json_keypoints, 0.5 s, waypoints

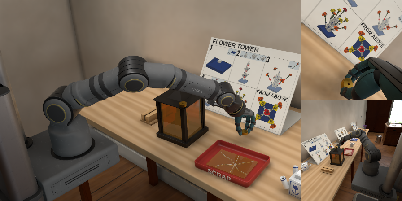R 573 -319 43, 0 0 -100, 99 -16 0, 18, tips 13 20 104, 20 51 105, 6 52 106. Base. Camera -400 -1030 793, 55 70 -45, 75 -66 -10
{"arm": {"points": [572.6, -319.5, 163.0, 553.7, -315.9, 43.0, 591.5, -322.1, 43.0], "thumb": [13.3, 20.5, 104.5], "index": [19.9, 51.2, 105.4], "middle": [5.5, 51.5, 105.8]}, "base": [0.0, 0.0, 0.000]}

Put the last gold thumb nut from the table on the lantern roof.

{"arm": {"points": [572.7, -319.6, 192.5, 561.1, -317.7, 72.5, 584.3, -320.5, 72.4], "thumb": [13.3, 33.8, 101.4], "index": [19.1, 46.8, 104.2], "middle": [5.2, 44.6, 102.8]}, "base": [0.1, 0.1, 0.000]}
